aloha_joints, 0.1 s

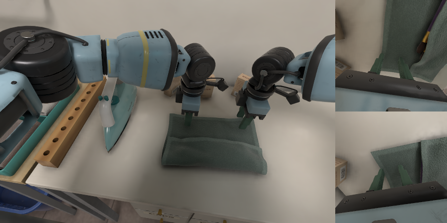R joints 132 29 -119 86 -76 69 -39, 572 -182 855, 0 1 -100, -100 0 0, 40. L joints 123 6 -105 72 99 -77 -25, 557 -4 855, 0 0 -100, -100 0 0, 40. Torso joints 380. Base. Head 9 49. Camera 201 12 1279, 65 10 -75, 15 -99 0
[2.148, 0.096, -1.836, 1.256, 1.720, -1.351, -0.436, 0.36, 2.305, 0.511, -2.070, 1.502, -1.327, 1.202, -0.676, 0.36, 0.380, 0.000, 0.000, 0.000, 0.152, 0.848]

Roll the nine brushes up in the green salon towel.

[2.146, 0.090, -1.849, 1.247, 1.722, -1.337, -0.441, 0.36, 2.298, 0.502, -2.075, 1.496, -1.338, 1.198, -0.671, 0.36, 0.378, 0.000, 0.000, 0.000, 0.154, 0.849]
